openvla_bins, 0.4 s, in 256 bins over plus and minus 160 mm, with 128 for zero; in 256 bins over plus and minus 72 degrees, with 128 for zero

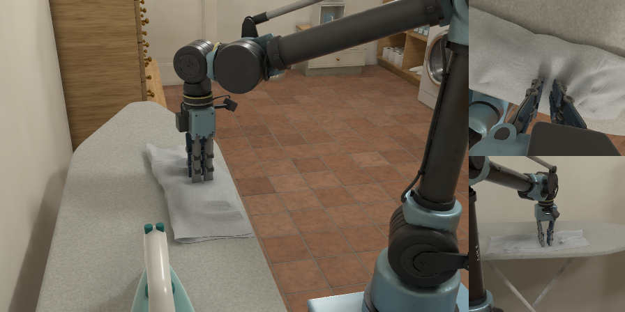R -78 33 1097, 0 90 43, -36 -40 84, 20. Camera 1409, 0 -90 -44

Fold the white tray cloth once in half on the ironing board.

131 123 128 128 128 128 42
